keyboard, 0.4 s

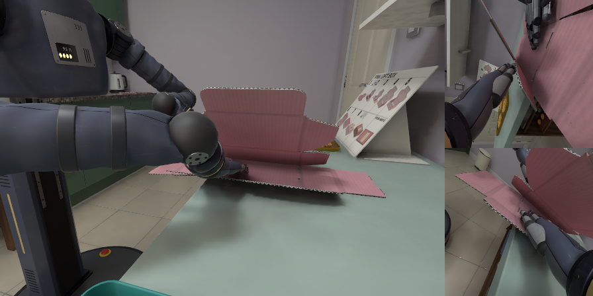R -13 242 434, 7 98 18, 28 -19 94, 31, tips 51 105 74, 27 148 92, 4 154 101, -18 145 97, -40 122 85. L 3 193 665, 51 80 32, -78 27 56, 28, tips 49 -105 75, 27 -143 97, 4 -154 102, -17 -145 97, -40 -123 85. Base. Camera 1011, 0 27 96, 100 -1 0

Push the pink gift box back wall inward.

R> x17 thumb 1 0 1 index 0 -1 2 middle 0 -1 0 L> d11 f1 w18 k11 e3 thumb 3 0 -1
